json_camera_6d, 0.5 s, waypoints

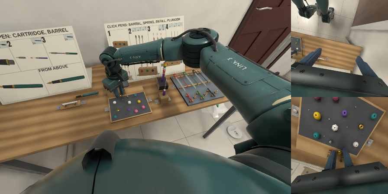R -131 -15 601, 0 64 77, -62 60 -50, 22. L -428 49 206, 0 63 77, -96 21 -18, 110. Base. Head -16 51. Camera 478, 0 -63 -77
{"right": {"position": [-0.131, -0.015, 0.601], "rotation": [0.784, 0.479, -0.395, -0.621, 0.604, -0.500], "gripper": 0.022}, "left": {"position": [-0.428, 0.049, 0.206], "rotation": [0.278, 0.743, -0.609, -0.961, 0.215, -0.176], "gripper": 0.110}, "base": [0.000, 0.000, 0.000], "head": [-0.281, 0.884]}

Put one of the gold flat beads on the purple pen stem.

{"right": {"position": [-0.132, -0.015, 0.601], "rotation": [0.784, 0.479, -0.395, -0.621, 0.604, -0.500], "gripper": 0.000}, "left": {"position": [-0.428, 0.049, 0.206], "rotation": [0.278, 0.743, -0.609, -0.961, 0.215, -0.176], "gripper": 0.110}, "base": [0.000, 0.000, 0.000], "head": [-0.281, 0.884]}
